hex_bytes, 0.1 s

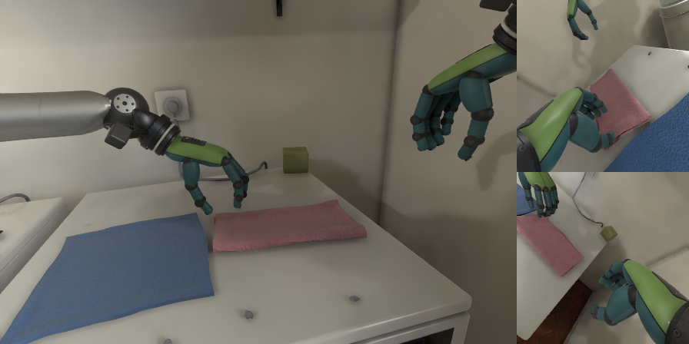R 259 113 391, -1 100 1, -37 -1 93, 42, tips 15 18 124, 21 76 125, 4 75 125, -13 76 122, -27 78 109. L -78 214 457, 19 98 1, -98 19 -6, 38, tips 15 -20 124, 21 -73 126, 4 -73 125, -13 -74 121, -28 -75 109. Camera 269, -2 33 94, 100 6 0

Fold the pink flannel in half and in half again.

8008008008008008008F280080080080080080080080080080080080080080080081282887882B80E7E09B1800800800800800800800800800800800800800800800
